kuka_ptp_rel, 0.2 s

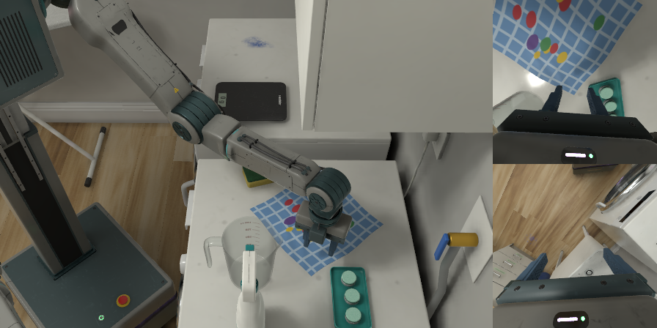R joints 48 0 68 0 -116 0, 724 -240 179, 0 0 -100, 0 100 0, 110. L joints 48 10 48 7 -96 -75, 747 360 70, 0 0 -100, 93 37 0, 48. Torso joints 865. Camera 1110 -179 1102, -48 43 -76, 69 73 -2

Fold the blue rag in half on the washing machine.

L: PTP_REL {A1 0.45, A2 -0.63, A3 -0.17, A4 -0.42, A5 -0.31, A6 -7.47}
L: GRIP(39.4)
